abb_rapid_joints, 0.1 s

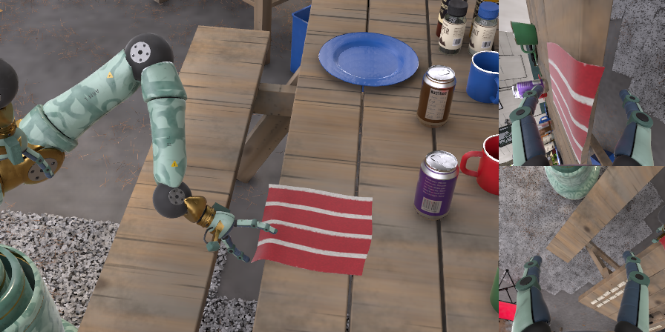R joints 164 -1 -100 59 146 -110 -25, 352 62 565, 0 0 -100, 0 100 0, 83, tips 0 -50 96, 0 49 97. L joints 3 127 -13 127 32 -59 123, 443 419 303, 62 60 -50, -37 -34 -86, 82, tips 0 47 96, 0 -46 96. Torso joints 94. Camera 1178 -152 1279, -61 46 -65, 59 80 1
T_ROB_R: MoveAbsJ [164.5,-0.6,-100.2,59.4,146.1,-110.1,-25.0], vmax, fine, tool0;
T_ROB_R: g_MoveTo 83.2;
T_ROB_R: Set_thumb [0.0,-49.5,96.5];
T_ROB_R: Set_index [0.0,49.0,96.9];
T_ROB_L: MoveAbsJ [3.1,126.8,-12.6,126.8,32.4,-59.5,123.3], vmax, fine, tool0;
T_ROB_L: g_MoveTo 81.5;
T_ROB_L: Set_thumb [0.0,46.5,96.2];
T_ROB_L: Set_index [0.0,-45.9,96.5];
Set_torso [94.5];

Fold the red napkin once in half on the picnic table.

T_ROB_L: MoveAbsJ [3.3,126.9,-12.6,126.8,32.6,-59.5,123.2], vmax, fine, tool0;
T_ROB_L: g_MoveTo 81.7;
T_ROB_L: Set_thumb [0.0,46.3,96.2];
T_ROB_L: Set_index [0.0,-45.1,97.3];
